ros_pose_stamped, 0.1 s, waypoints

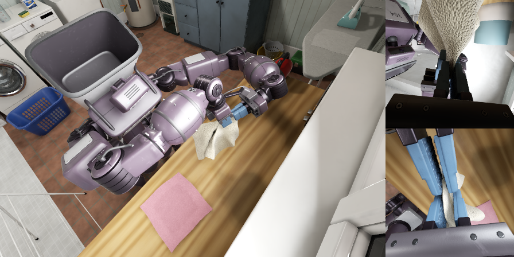R 656 151 250, 28 17 -95, 87 -46 17, 15. L 676 191 261, -38 -88 -29, 88 -44 15, 7. Camera 879 -204 820, -43 37 -82, 76 64 -11
right_pose: {position: {x: 0.6565, y: 0.1510, z: 0.2499}, orientation: {x: -0.838, y: -0.520, z: -0.165, w: 0.001}}
right_gripper: {position: 0.0152}
left_pose: {position: {x: 0.6762, y: 0.1913, z: 0.2613}, orientation: {x: 0.707, y: 0.384, z: -0.469, w: 0.364}}
left_gripper: {position: 0.0069}

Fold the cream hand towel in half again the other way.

right_pose: {position: {x: 0.6502, y: 0.1461, z: 0.2518}, orientation: {x: -0.841, y: -0.525, z: -0.127, w: -0.037}}
right_gripper: {position: 0.0111}
left_pose: {position: {x: 0.6710, y: 0.1880, z: 0.2592}, orientation: {x: 0.682, y: 0.360, z: -0.500, w: 0.395}}
left_gripper: {position: 0.0075}
